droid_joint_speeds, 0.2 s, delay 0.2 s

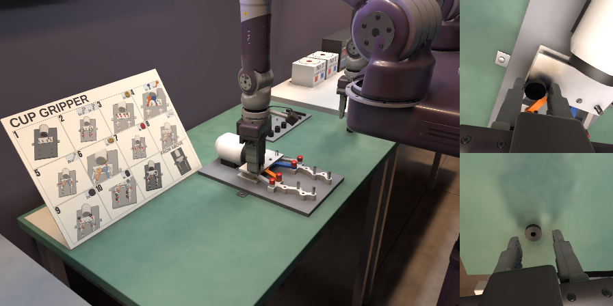R joints 29 29 59 92 -25 0 -103, 302 -324 60, 0 0 -100, 99 16 0, 43. L joints -13 52 20 108 5 1 20, 372 115 64, -1 0 -100, 21 -98 0, 34. Torso joints 920. Base. Camera -127 858 571, 54 -69 -47, -79 -61 -2

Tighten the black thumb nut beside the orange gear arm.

[0.00, 0.00, 0.00, 0.00, 0.00, 0.00, 0.00, 0.54, -0.02, 0.10, -0.20, 0.14, 1.05, -0.08, 1.05, 0.64, 0.000, 0.000, 0.000, 0.00]
